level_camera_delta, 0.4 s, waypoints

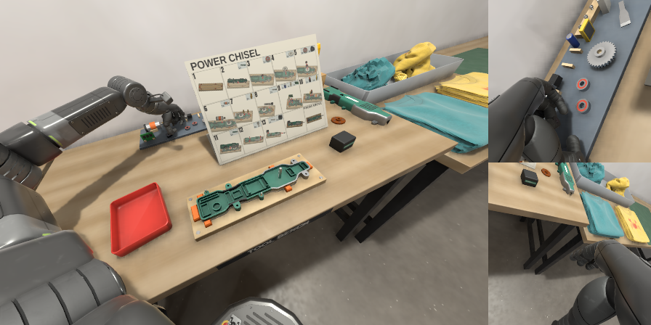R 409 172 -35, 0 100 0, 23 0 97, 96, tips 15 -12 123, 21 106 124, 4 106 125, -13 107 122, -28 104 102. L -297 354 559, 1 100 0, -25 0 -97, 18, tips 16 -24 106, 17 -70 107, 6 -43 75, -10 -40 66, -22 -39 59. Base. Head 29 35. Camera 377, -7 71 70, 100 10 0

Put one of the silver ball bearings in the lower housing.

R500500500 L512491505501552500501t500500500i500500500m500500501r500499500l500500500 B500500500
